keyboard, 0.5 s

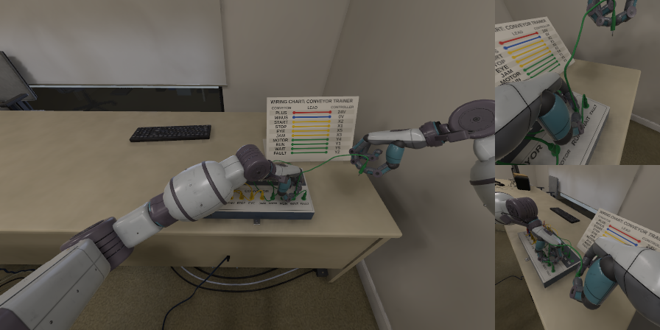R 355 412 390, -30 93 -20, -56 0 83, 0, tips 26 43 133, 27 68 135, 9 56 78. L 173 559 398, 31 92 -24, -65 3 -76, 0, tips 24 -43 132, 28 -68 135, 9 -56 78. Base. Head 0 45. Camera 628, 0 71 71, 100 0 0

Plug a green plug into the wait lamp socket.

R> thumb -2 0 1 index 0 -1 -1 L> r1 w1
